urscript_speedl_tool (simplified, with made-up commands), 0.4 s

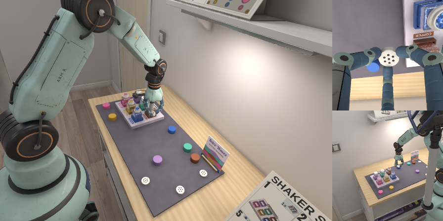R -13 555 717, 0 100 -1, 11 1 99, 28, tips 0 -20 146, 21 12 146, -20 12 146. Base. Camera 685, 6 60 80, 99 -10 0

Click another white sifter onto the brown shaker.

speedl(in_tool([0.053, 0.198, -0.013, 0.00, 0.00, 0.00]), a=5)
rq_move(230)
set_thumb([0.000, -0.002, 0.001])
set_index([0.002, 0.002, 0.002])
set_middle([-0.002, 0.001, 0.002])
set_base([0.000, 0.000, 0.000])
